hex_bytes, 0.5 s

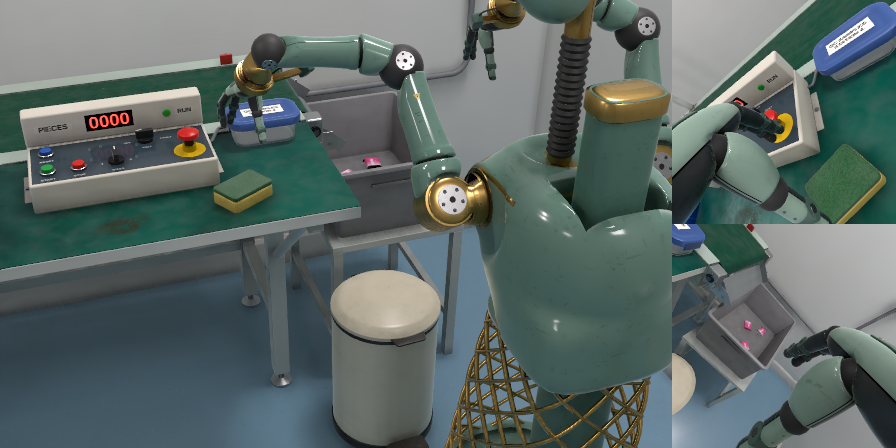R 259 638 1519, 0 100 0, -30 0 95, 81, tips 13 -10 103, 18 89 104, 3 89 105. L -165 706 1399, 0 100 0, 68 0 -73, 81, tips 13 10 103, 18 -89 104, 3 -89 105. Camera 1602, 0 54 84, 100 1 0

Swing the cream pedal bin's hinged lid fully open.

8008008008008008000008008008008008008008008008007BD7C099B7F280A6ED000800800800800800800800800800
